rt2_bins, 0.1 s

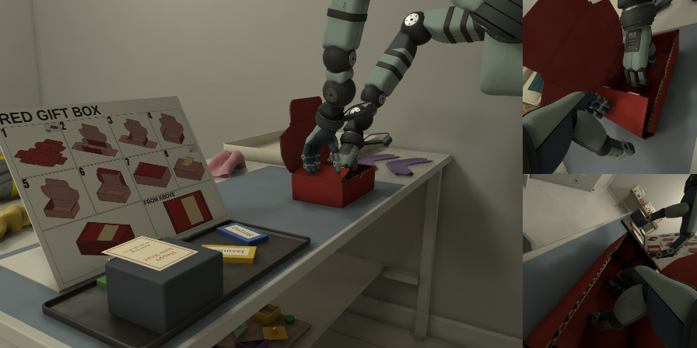R 449 -40 794, 1 0 -100, 3 100 0, 45, tips 13 6 105, 18 62 105, 3 65 105, -11 68 102. L 438 102 875, -19 -2 -98, -89 42 16, 66, tips 13 -1 104, 19 -80 103, 4 -79 105, -11 -79 102. Base. Camera -48 1101 1123, 54 -81 -23, -83 -56 1

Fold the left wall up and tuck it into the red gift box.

0 128 128 128 128 128 128 160 128 128 128 128 127 128 128 128 128 128 128 128 131 127 127 132 128 101 40 128 128 128 127 127 129 128 128 128 128 128 128 128 128 128
